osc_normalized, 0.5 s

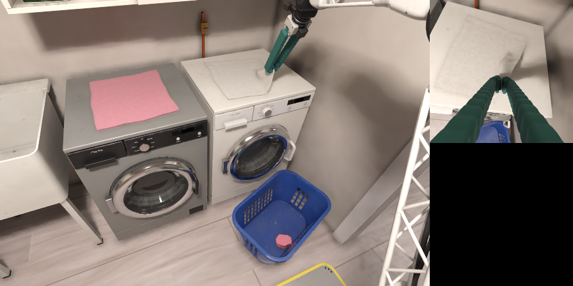R 1039 -223 986, 50 -13 -85, -1 -99 15, 5. Camera 151 467 1518, 65 -29 -70, -39 -92 3

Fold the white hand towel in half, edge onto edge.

[0.029, 0.616, 0.016, -0.268, 0.011, -0.008, 0.93]
